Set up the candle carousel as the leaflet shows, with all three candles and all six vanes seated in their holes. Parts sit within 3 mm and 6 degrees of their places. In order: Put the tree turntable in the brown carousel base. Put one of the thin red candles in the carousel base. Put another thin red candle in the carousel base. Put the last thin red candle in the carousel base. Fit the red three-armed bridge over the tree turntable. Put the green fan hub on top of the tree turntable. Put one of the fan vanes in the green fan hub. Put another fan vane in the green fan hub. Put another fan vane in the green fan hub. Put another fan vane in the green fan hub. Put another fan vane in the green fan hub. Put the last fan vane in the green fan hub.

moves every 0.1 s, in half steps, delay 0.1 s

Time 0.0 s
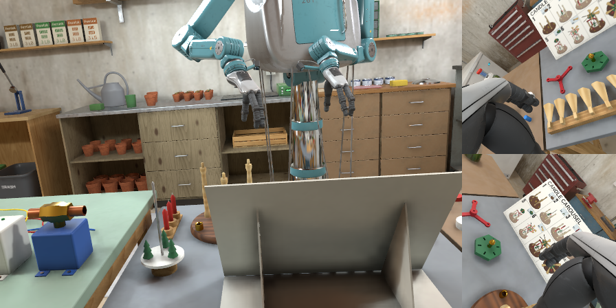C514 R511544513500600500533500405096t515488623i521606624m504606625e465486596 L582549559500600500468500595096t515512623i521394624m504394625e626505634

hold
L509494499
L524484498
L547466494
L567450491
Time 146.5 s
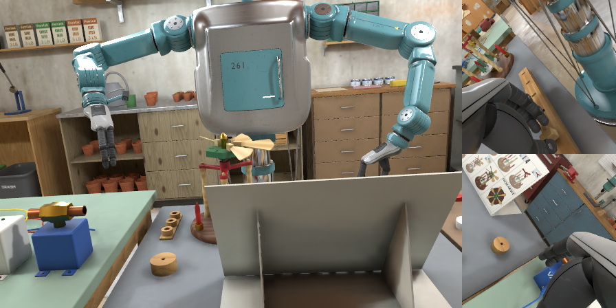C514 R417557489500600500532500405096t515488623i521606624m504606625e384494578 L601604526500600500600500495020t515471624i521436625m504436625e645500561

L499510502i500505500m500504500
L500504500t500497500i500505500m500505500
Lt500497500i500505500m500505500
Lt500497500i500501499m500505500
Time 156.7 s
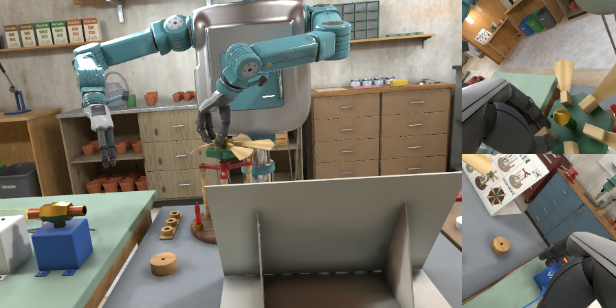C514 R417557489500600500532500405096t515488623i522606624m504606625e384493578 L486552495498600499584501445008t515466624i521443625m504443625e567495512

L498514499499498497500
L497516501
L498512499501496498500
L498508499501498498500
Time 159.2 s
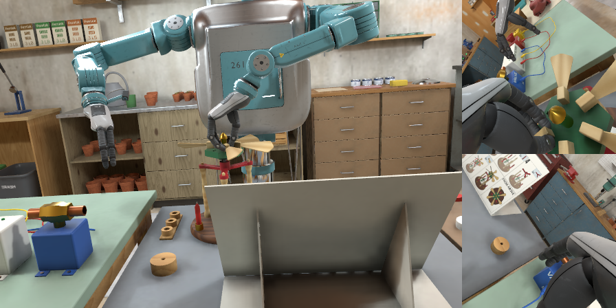C514 R417557489500600500532500405096t515488623i521606624m504606625e384493578 L492556494501600499596499529008t515466624i521443625m504443625e584486510

L506498502500470500500
L504498501500480500500
L502500501500494500500
L500502500500504500500
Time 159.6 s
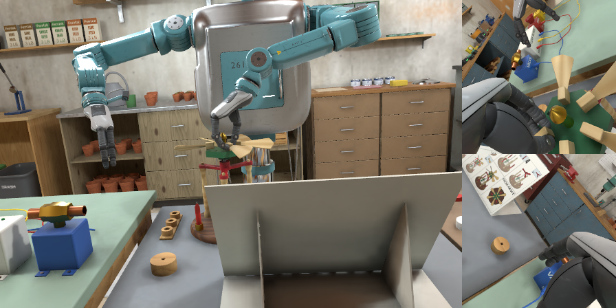C514 R417557489500600500532500405096t515488623i521606624m504606625e384493578 L494555494501600500587499549008t515466624i521443625m504443625e585488511

L499500497
L498500499
hold
hold
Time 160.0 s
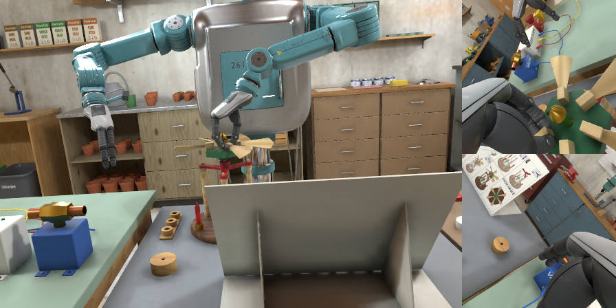C514 R417557489500600500532500405096t515488623i521606624m504606625e384493578 L494555494501600500588499547008t515466624i521443625m504443625e585488511

hold
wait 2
Lt500492498i499506498m501503499
L500502500t500496499i500503499m500501499
Lt500501500i500499500m499500500
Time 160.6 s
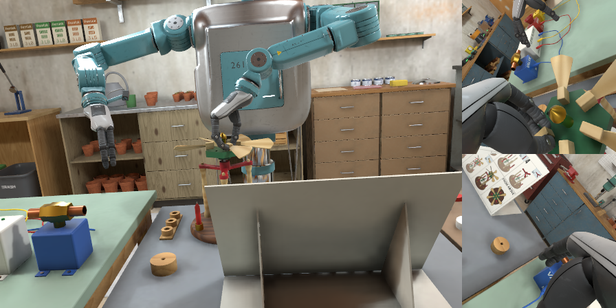C514 R417557489500600500532500405096t515488623i521606624m504606625e384493578 L494556494501600500588499547008t515466624i521443625m504443625e585488511

L500502500m500499500
Lt500501500i500498500m500498500
Lt500502500i500498500m500497500
Lt500504500i500496500m500496500
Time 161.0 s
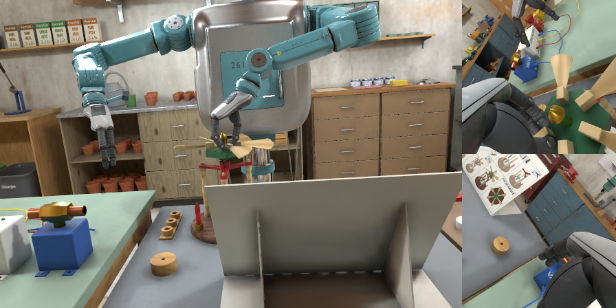C514 R417557489500600500532500405096t515488623i521606624m504606625e384493578 L494556494501600500588499547012t515468624i521441625m504441625e585488511

L500496500t500503500i500495500m500496500
L499482502t500501500m500497500
L499462502500502500500i500497500m500498500e503470497
L501440503500504500500e508456496
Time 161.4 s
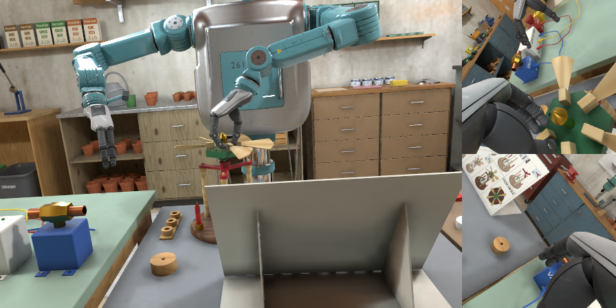C514 R417557489500600500532500405096t515488623i521606624m504606625e384493578 L494553494501600500588499547019t515471624i521436625m504436625e585487510

L511434500500506500500e513454499
L546466498502508501500t500501500e545472506
L583506495502510501500
L604532496500512500500
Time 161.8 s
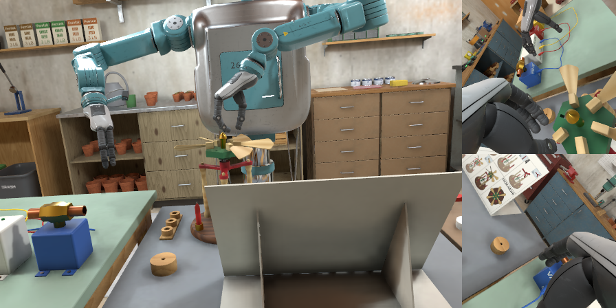C514 R417557489500600500532500405096t515488623i521606624m504606625e384493578 L500544494501600500590499543020t515471624i521435625m504436625e590479511

L607540495500512500500
L604542496500512500500
L601540497501512498500
L603538500501512498500e571502539
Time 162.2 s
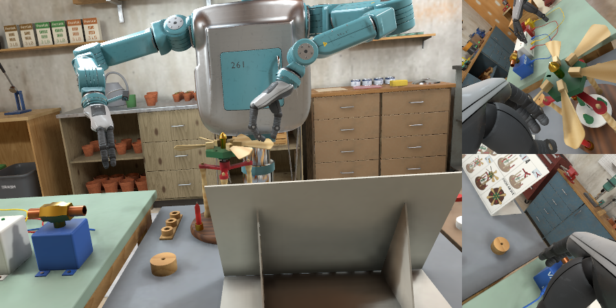C514 R417557489500600500532500405096t515488623i521606624m504606625e384493578 L522552493500600499594500534021t515471624i521435625m504436625e610482517

L603538500502510501500e566500542
L603538500502510501500
L602538502500512500500
L601538510501512498500
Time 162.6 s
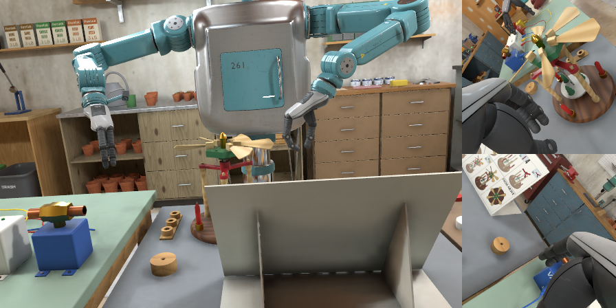C514 R417557489500600500532500405096t515488623i521606624m504606625e384494578 L544560494500600500596500527021t515471624i521435625m504436625e625483526

L600538518501512498500
L598540528500512500500
L597540538500512500500
L596542547500514500500
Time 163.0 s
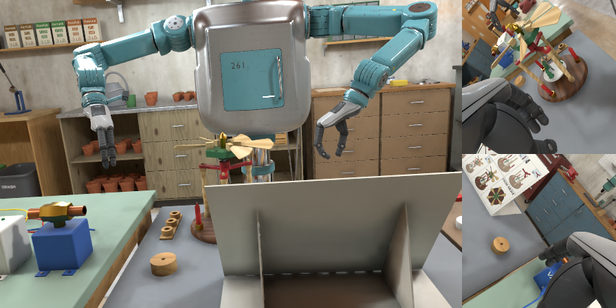C514 R417557489500600500532500405096t515488623i521606624m504606625e384494578 L565569498500600500598500519021t515471624i521435625m504436625e636487539

L595540548500514500500e538502563
L594538550501512498500
L592536550499512497500
L591538553500512500500
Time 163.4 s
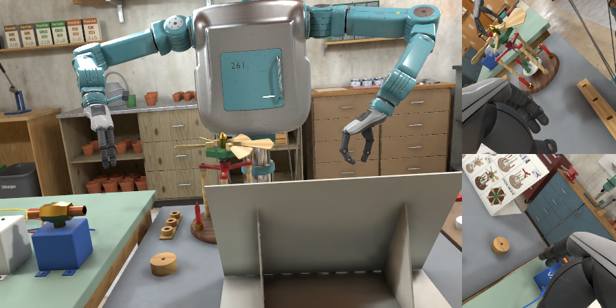C514 R417557489500600500532500405096t515488623i522606624m504606625e384494578 L585577509500600500599500510021t515471624i521435625m504436625e645489553

L593538554500512500500
L594538552501512498500
L591540549501512498500
L580550543500512500500
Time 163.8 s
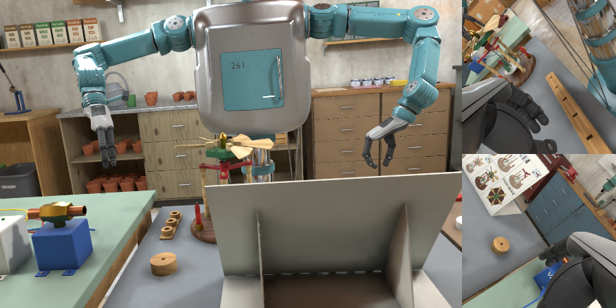C514 R417557489500600500532500405096t515488623i521606624m504606625e384494578 L604585520500600500600500502021t515471624i521435625m504436625e649489564

L562560534500512500500
L533558519
L509548505501504498500
L498526499
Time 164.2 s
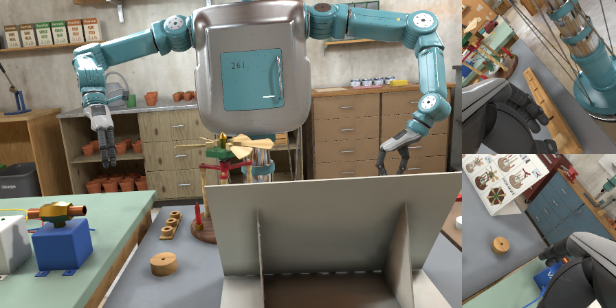C514 R417557489500600500532500405096t515488623i521606624m504606625e384494578 L615596526500600500600500495021t515471624i521435625m504436625e649492564

hold
L500500500
hold
hold
L496516499e494506487
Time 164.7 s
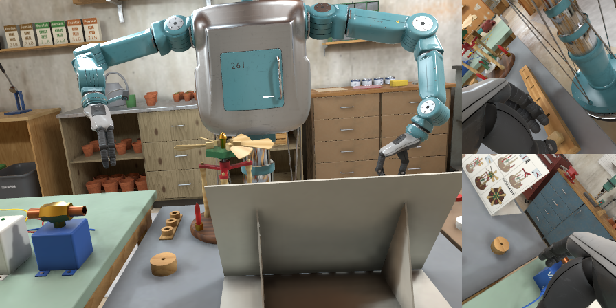C514 R417557489500600500532500405096t515488623i521606624m504606625e384494578 L615598526500600500600500495021t515471624i521435625m504436625e648494563

L494530498e489516479
L497536497499500502500
L498534499t500498500i500503500m500502500
L500524500t500496500i500505500m500504500
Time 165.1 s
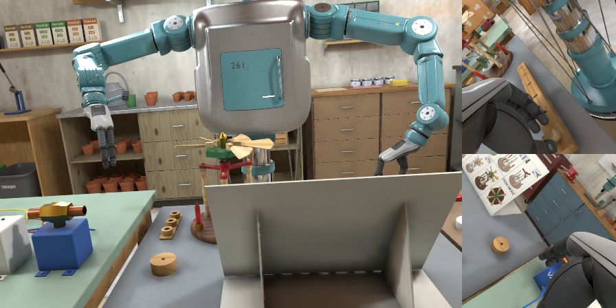C514 R417557489500600500532500405096t515488623i521606624m504606625e384494578 L614603526500600500600500495021t515471624i521435625m504436625e646497560

Li500505500m500504500
L500502500t500497501i500506500m500504501
Lt500497501i500506500m500504501
Lt500496500i500501500m500505500
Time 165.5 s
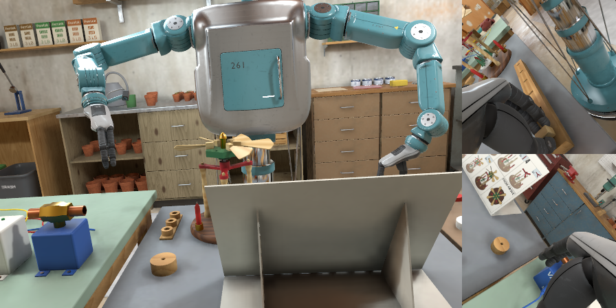C514 R417557489500600500532500405096t515488623i522606624m504606625e384494578 L614606526499600500600501495012t515468624i521441626m504440625e645500559

Lt500494499m500501499
Lt500495499i499505499m500502499
Lt501493497i499509497m501504498
L500488500t501490496i499511496m501506497
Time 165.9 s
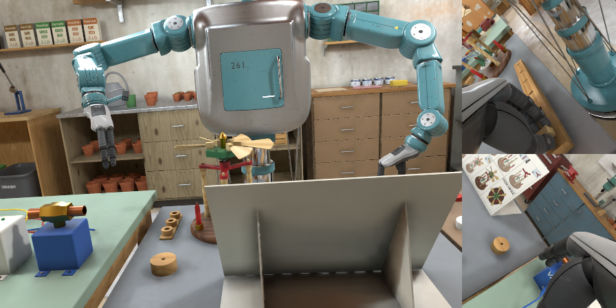C514 R417557489500600500532500405096t515488623i521606624m504606625e384494578 L614606526499600500600501495009t515465625i521441626m504441626e645500559

L500476500m500505498
L502460501t501489497i500508498
L502452501m500503499
L500454500
